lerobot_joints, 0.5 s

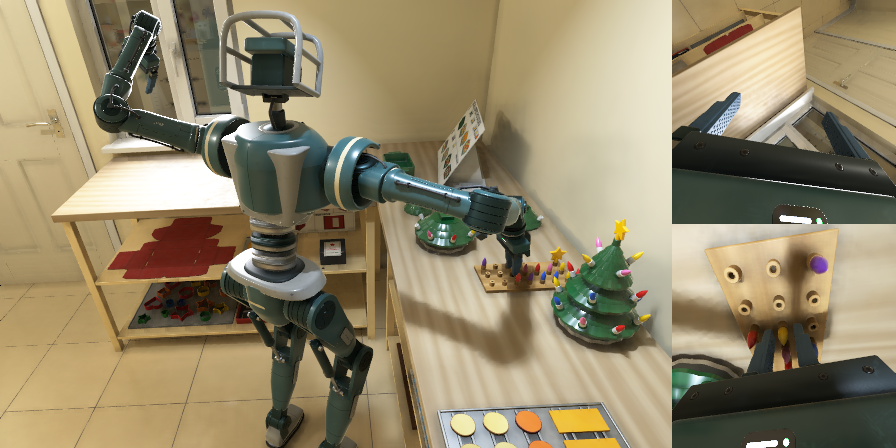R joints 98 96 -122 99 -104 61 -122, 336 -568 41, 11 -14 -98, 77 64 0, 26. L joints 62 140 -23 101 88 -109 -32, 83 632 538, 5 64 -77, -2 77 64, 110. Torso joints 424. Base. Camera -808 -734 835, 71 49 -51, 54 -84 -5
{"right_j1.pos": 97.6, "right_j2.pos": 95.6, "right_j3.pos": -121.6, "right_j4.pos": 98.6, "right_j5.pos": -104.1, "right_j6.pos": 60.8, "right_j7.pos": -121.7, "right_grip.pos": 24, "left_j1.pos": 62.2, "left_j2.pos": 140.3, "left_j3.pos": -23.2, "left_j4.pos": 101.3, "left_j5.pos": 87.6, "left_j6.pos": -108.7, "left_j7.pos": -32.3, "left_grip.pos": 100, "t1.pos": 424.4, "forward.pos": 0.0, "left.pos": 0.0, "turn_left.pos": 0.0}

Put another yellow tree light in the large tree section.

{"right_j1.pos": 97.5, "right_j2.pos": 95.5, "right_j3.pos": -121.6, "right_j4.pos": 98.3, "right_j5.pos": -103.6, "right_j6.pos": 60.7, "right_j7.pos": -122.0, "right_grip.pos": 8, "left_j1.pos": 62.2, "left_j2.pos": 140.3, "left_j3.pos": -23.3, "left_j4.pos": 101.3, "left_j5.pos": 87.6, "left_j6.pos": -108.7, "left_j7.pos": -32.3, "left_grip.pos": 100, "t1.pos": 424.4, "forward.pos": -0.1, "left.pos": 0.0, "turn_left.pos": 0.0}
